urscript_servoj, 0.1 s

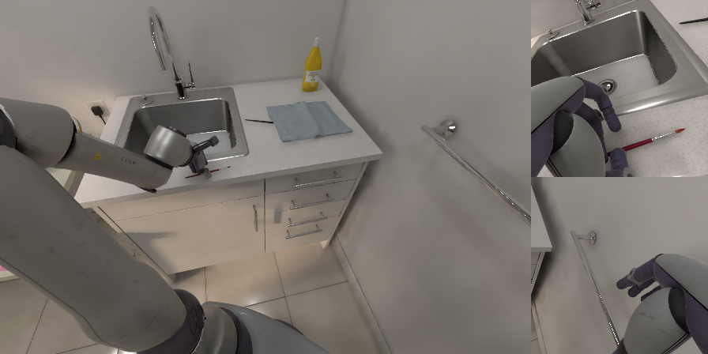R joints -37 -5 97 -44 75 49, 395 -242 1225, 0 0 -100, 98 -20 0, 106, tips 16 -12 136, 28 115 137, 6 116 138, -18 116 134. L joints 32 -1 144 -130 17 146, 390 424 920, 18 -20 -96, -60 -80 5, 3, tips 17 -33 113, 25 -69 114, 6 -36 98, -11 -31 88. Head 27 49. Camera 40 35 1442, 59 30 -75, 45 -89 0
servoj([-0.6480, -0.0878, 1.6967, -0.7602, 1.3046, 0.8549]) # right
rq_move(0) # right
set_thumb([0.016, -0.012, 0.136]) # right
set_index([0.028, 0.115, 0.137]) # right
set_middle([0.006, 0.116, 0.138]) # right
set_ring([-0.018, 0.116, 0.134]) # right
servoj([0.5578, -0.0186, 2.5078, -2.2686, 0.3030, 2.5545]) # left
rq_move(248) # left
set_thumb([0.017, -0.033, 0.113]) # left
set_index([0.025, -0.069, 0.114]) # left
set_middle([0.006, -0.036, 0.098]) # left
set_ring([-0.011, -0.031, 0.088]) # left
set_head([0.4693, 0.8482])

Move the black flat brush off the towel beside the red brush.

servoj([0.4409, -0.0618, 2.4723, -1.8868, 0.3343, 2.2328]) # left
set_thumb([0.017, -0.034, 0.113]) # left
set_index([0.025, -0.069, 0.113]) # left
set_middle([0.005, -0.037, 0.098]) # left
set_head([0.4668, 0.8486])
